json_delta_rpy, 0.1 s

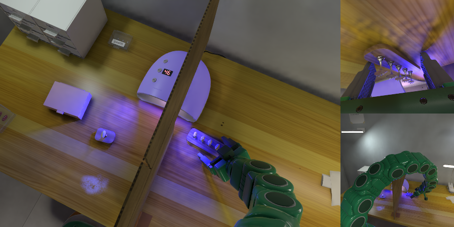R 642 -250 759, 31 52 -80, -87 50 -1, 79. Camera 453 -196 1632, 26 12 -96, 43 -90 0

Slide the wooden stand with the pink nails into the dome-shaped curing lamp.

{"arm": {"position": {"x": -7.5, "y": -2.5, "z": -0.7}, "rotation": {"roll": 1.4, "pitch": -0.5, "yaw": -0.1}, "grip": 0.75}}
